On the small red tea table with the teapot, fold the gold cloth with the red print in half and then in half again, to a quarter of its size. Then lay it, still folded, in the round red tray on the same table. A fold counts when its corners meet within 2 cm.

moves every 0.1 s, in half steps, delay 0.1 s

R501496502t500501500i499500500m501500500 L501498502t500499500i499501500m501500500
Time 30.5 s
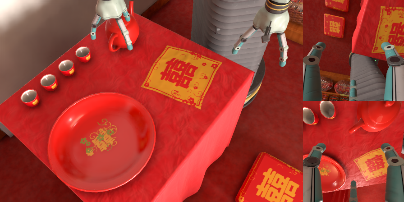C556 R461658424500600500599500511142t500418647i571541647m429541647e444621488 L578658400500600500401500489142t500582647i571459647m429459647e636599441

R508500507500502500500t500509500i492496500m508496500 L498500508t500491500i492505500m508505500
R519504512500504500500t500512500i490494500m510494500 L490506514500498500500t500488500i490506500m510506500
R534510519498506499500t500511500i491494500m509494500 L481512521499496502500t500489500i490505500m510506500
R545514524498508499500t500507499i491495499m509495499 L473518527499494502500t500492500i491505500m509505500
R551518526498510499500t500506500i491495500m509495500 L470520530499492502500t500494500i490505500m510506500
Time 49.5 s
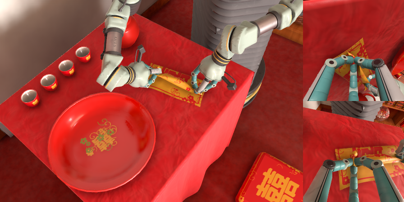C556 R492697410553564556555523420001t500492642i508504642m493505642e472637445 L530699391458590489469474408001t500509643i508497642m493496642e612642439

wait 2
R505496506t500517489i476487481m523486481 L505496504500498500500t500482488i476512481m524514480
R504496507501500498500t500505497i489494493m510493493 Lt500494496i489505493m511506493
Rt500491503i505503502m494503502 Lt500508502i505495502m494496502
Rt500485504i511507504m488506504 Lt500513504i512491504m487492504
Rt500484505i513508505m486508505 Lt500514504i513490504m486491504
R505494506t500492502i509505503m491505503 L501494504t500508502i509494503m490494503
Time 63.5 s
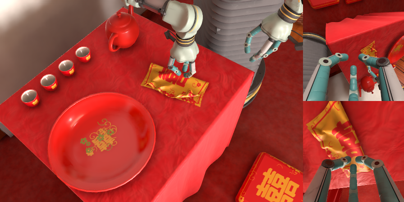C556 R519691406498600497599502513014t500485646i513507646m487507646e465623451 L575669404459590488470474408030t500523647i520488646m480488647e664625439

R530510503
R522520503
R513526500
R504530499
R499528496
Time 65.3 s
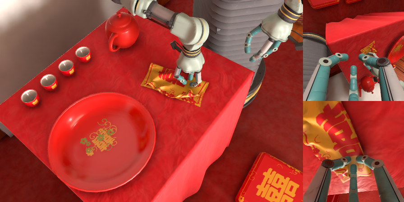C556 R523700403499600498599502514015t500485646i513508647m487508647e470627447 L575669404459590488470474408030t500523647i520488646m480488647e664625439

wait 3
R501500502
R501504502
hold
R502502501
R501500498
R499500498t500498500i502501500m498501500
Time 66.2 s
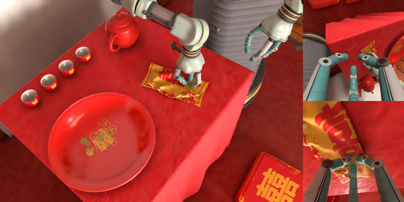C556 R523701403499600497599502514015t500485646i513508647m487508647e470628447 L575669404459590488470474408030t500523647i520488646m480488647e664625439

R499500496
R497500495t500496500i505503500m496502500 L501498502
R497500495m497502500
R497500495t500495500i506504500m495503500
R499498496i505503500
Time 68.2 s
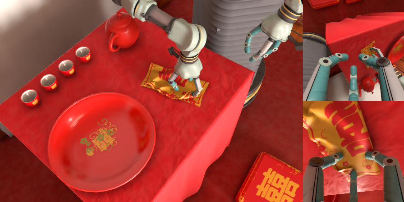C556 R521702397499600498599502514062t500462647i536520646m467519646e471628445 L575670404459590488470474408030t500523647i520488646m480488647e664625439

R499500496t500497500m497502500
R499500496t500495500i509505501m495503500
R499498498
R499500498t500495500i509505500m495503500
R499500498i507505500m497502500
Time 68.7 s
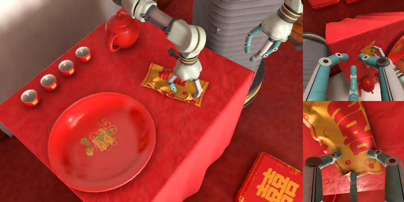C556 R520701395499600498599501514075t500456647i542524647m462522646e472628445 L575669404459590488470474408030t500523647i520488646m480488647e664625439

R497500495t500495500i508505500m496502500
Rt500497500
R499498498t500495500i507505500m495503500
R499498498t500497500
R497498495t500495500i507504500m495503500
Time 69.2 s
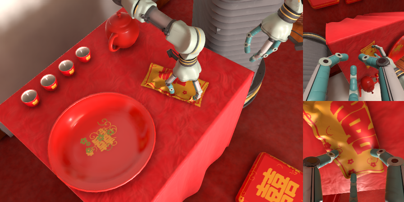C556 R520701394499600498599501514088t500450647i548528646m457525646e472628445 L575670404459590488470474408030t500523647i520488646m480488647e664625439

R497500495t500497500
R499500496t500495500i506503500m496502500
R499498496t500497500i504502500
R499498496t500495500i505502500m496502500
R499498498t500497500
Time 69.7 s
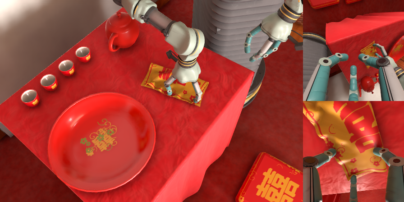C556 R519701393499600498599501514101t500443647i554531647m451528646e472628444 L575669404459590488470474408030t500523647i520488646m480488647e664625439

R499500498t500495500i505502499m495503500
R499498496t500497500
R499498496t500495500i505502499m496502500
Rt500497500i504501500
Rm498501500
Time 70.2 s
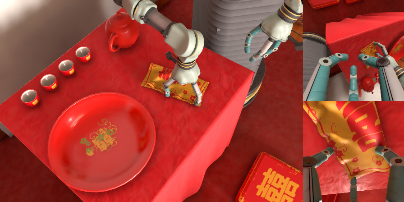C556 R519701391499600498599502514113t500437647i558534646m446531646e473628444 L575670404459590488470474408030t500523647i520488646m480488647e664625439

R501498502i501500501
Ri500499501
Ri499499500
Ri499499500
Ri498498500
hold
Ri497498501
R501494502
R501486502i496497501
R500474500
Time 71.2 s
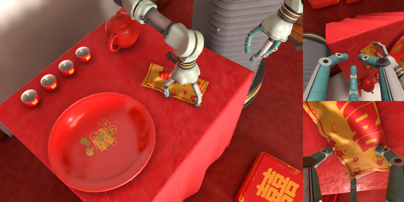C556 R519701391499600498599502514114t500435647i557533647m444532647e473628444 L575670404459590488470474408030t500523647i520488646m480488647e664625439

R500456500i498499500
R504446501t500504500i497498500m505497500
R508456502499506502500t500511500i490495500m511494500
R514474502499512502500t500511500i490495500m511494500
R518486501499520502500t500508500i490495500m511494500
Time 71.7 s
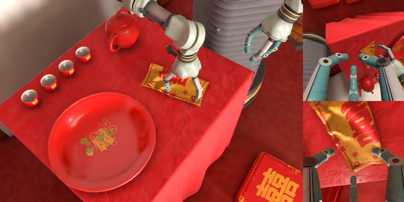C556 R519693391498600497599502511094t500444647i548528647m453527647e473623444 L575669404459590488470474408030t500523647i520488646m480488647e664625439

R523488501499524502500t500505500i490494500m510494500
R524486503501526502500t500504500i490494500m510494500
R526486504501526502500t500506500i490494500m510494500
R526486504501526502500t500509500i489494500m510494500
R525486501501528502500t500512500i495497500m504497500
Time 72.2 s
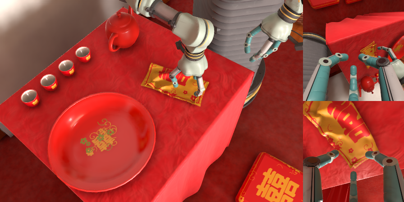C556 R524691391496600498600504494069t500452647i535520647m466520647e476623442 L575670404459590488470474408030t500523647i520488646m480488647e664625439

R523486501501528502500t500512500i495497500m504497500
R523488501501528502500t500502500i497498499m502499500
R520490502501526502500t500508498i485492496m514492496
R520494502501526502500t500505500i498499500m502499500
R525500501500528500500t500510498i490494497m510495497
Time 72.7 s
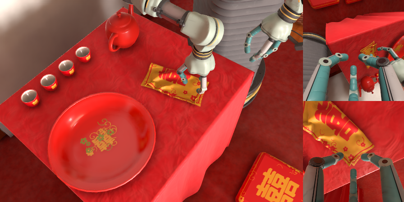C556 R528689391494600501596506473043t500466646i523513645m476513645e480622439 L575670404459590488470474408030t500523647i520488646m480488647e664625439

R530508499500526500500t500519493i481489490m519489490
R526514497500522500500t500499500i505503501m496503501
R520516496501516502500t500493503
R509512499
hold
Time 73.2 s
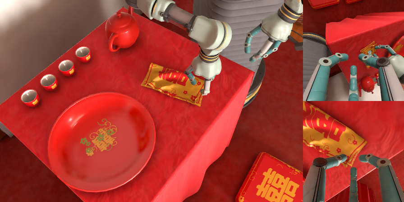C556 R533692390494600502590507457040t500470646i524514646m477514645e485624436 L575670404459590488470474408030t500523647i520488646m480488647e664625439

hold
hold
R483500501501502496500
R465508500504502493500
R449520497505502491500
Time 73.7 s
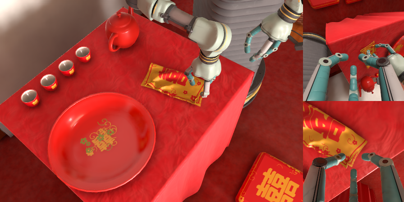C556 R532692390494600503590506456047t500468647i527516646m473516646e485625436 L575669404458590488470474408030t500523647i520488646m480488647e664625439

R450530499507502492500
R465532500504502493500
R485528502
R499516502
hold
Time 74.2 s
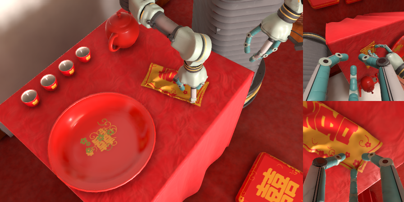C556 R524699390500600507589503455047t500468647i527516646m473516646e479629439 L575670404459590488470474408030t500523647i520488646m480488647e664625439

R502498501
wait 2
R501498502
R501500502
R501504502
R501506502
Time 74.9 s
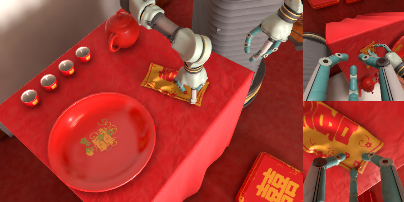C556 R524700389500600507589503455047t500468647i527516646m473516646e479630439 L575670404459590488470474408030t500523647i520488646m480488647e664625439

R501504502
R501502502
R503502503
R508500502m499500501
R513500500
R515498498
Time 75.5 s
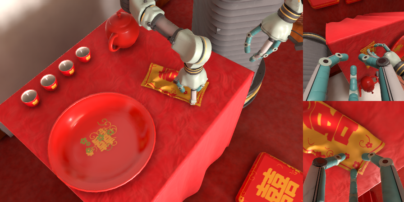C556 R524701389500600506589503455047t500468647i527516646m473515646e479631439 L575669404459590488470474408030t500523647i520488646m480488647e664625439

R518500497
R518500497m499504501
R518500497
Rm498505502
Rm498505502
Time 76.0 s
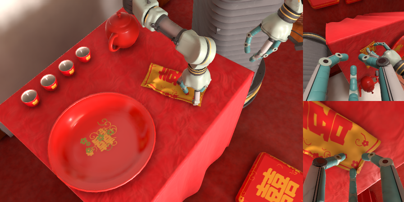C556 R527701388500600506589503455046t500468647i527516646m474513646e482631437 L575669404459590488470474408030t500523647i520488646m480488647e664625439

Rm497506502
hold
Rm497507501
R501496502500500500500
R501490502
R503484503500498500500m496505502
R511474505499498502500m497503501
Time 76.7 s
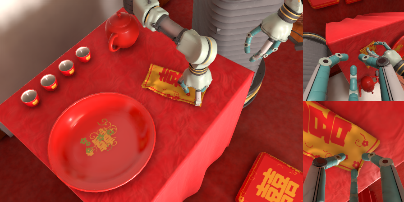C556 R528700388500600506589503455049t500468647i527516646m471520647e482630437 L575670404459590488470474408030t500523647i520488646m480488647e664625439

R520468510498498506500m500498500
R531472514495498509500m502496499
R537482516495498511500
R528492513
R515496507
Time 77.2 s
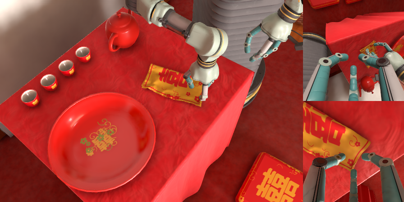C556 R533696390495600504590506456048t500468647i527516646m472517647e484627436 L575669404459590488470474408030t500523647i520488646m480488647e664625439

hold
hold
hold
R501504502500496500500
R501512502500494500500
R501518504498492499500
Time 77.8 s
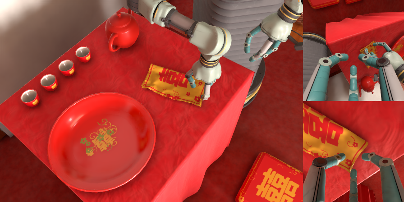C556 R534697390494600503590507458048t500468647i527516646m472516647e485628435 L575669404459590488470474408030t500523647i520488646m480488647e664625439

R499518504498494499500
R499512504
hold
hold
hold
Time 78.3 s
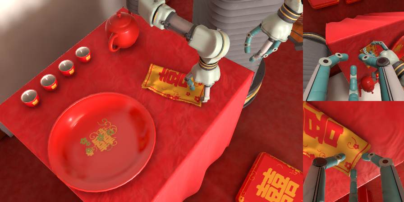C556 R534700391494600503591506460048t500468647i527516646m472516647e485629436 L575670404459590488470474408030t500523647i520488646m480488647e664625439

hold
R501502502
R501508502
R501512502
R501510502
R499508504
R496508505t500502500i498499500m502499500
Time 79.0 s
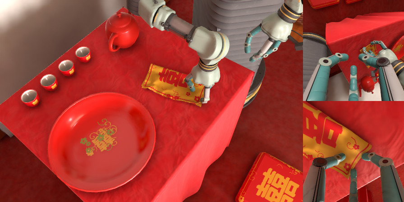C556 R534702390495600502592506460047t500468647i527515646m472516646e485630436 L575669404458590488470474408030t500523647i520488646m480488647e664625439

R494506506t500506498i493496498m507496498
R492506506t500504500i498499500m503499500
R491506508t500503499i497498499m504498499
R491504508t500511496i487493495m514492495
R491504510t500502500i498499501m502498501
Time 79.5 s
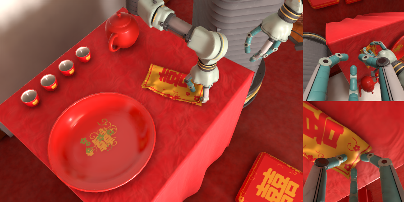C556 R533702391495600502592505460039t500474646i524514645m476515645e484631436 L575670404458590488470474408030t500523647i520488646m480488647e664625439

R491502508t500501502i500500502m500499502
R492500506t500497503m497501503
R492504506t500510496i488492495m511492495
R492506506t500523488i474484484m525483484
R492504506t500528484i468481476m531480476
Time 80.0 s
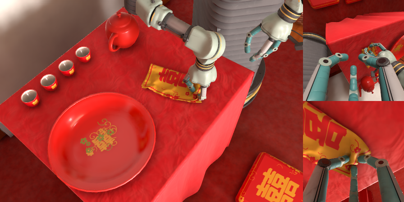C556 R531702392495600502591506460016t500483644i513508643m487508643e483631437 L575669404458590488470474408030t500523647i520488646m480488647e664625439

R494498506t500520489i477487482m523487483
R494500506i477487483
R494502506m522487483
R494502506t500519488i476486481m523486482
R492504506
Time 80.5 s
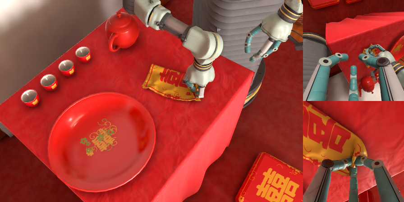C556 R530703392495600502592506460003t500490642i508505641m492505640e481631438 L575669404458590488470474408030t500523647i520488646m480488647e664625439

R492504506
Rm524486481
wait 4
R497506503
hold
hold
R489480507497500495500
R479462513497500491500
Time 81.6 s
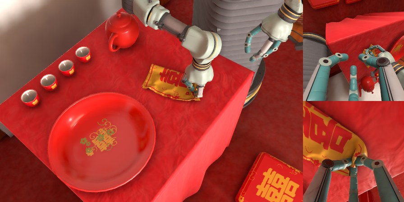C556 R529703393495600502592506460003t500490642i508505641m493505641e480631439 L575669404458590488470474408030t500523647i520488646m480488647e664625439

R468444517493500488500
R466440521493498488500t500520487i475486480
R461442524491498487500
R457448524492498485500m524486480
R450456526494500486500
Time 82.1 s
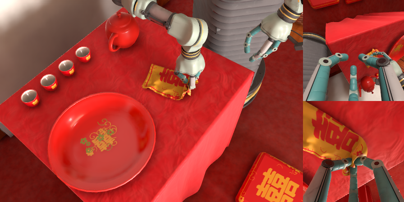C556 R522693396503600498592496461003t500489642i508505641m492505641e470628446 L575669404459590488470474408030t500523647i520488646m480488647e664625439

R448464526494500486500
R463476520
hold
hold
hold
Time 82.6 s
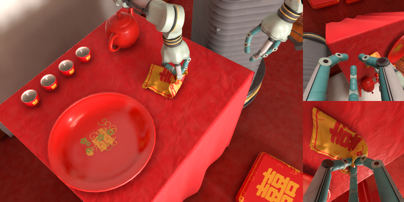C556 R513687400512599494591487461003t500489642i508505641m492505641e460627457 L575669404459590488470474408030t500523647i520488646m480488647e664625439

hold
hold
R479492513496500493500
R458490523492500485500
R440494532491500481500
